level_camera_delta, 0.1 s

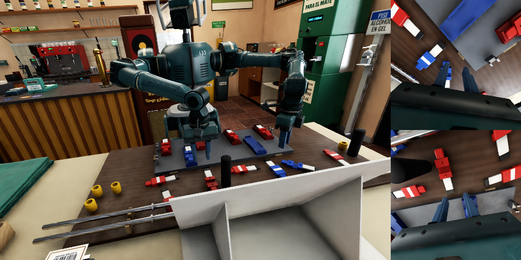R -5 354 529, 0 100 1, -98 0 -17, 36. L 306 352 584, -1 100 3, 69 -2 72, 33. Base. Camera 438, -3 43 90, 100 7 0

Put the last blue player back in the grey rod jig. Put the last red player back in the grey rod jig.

R519516477499500500500 L539503451496485498500 B500500500
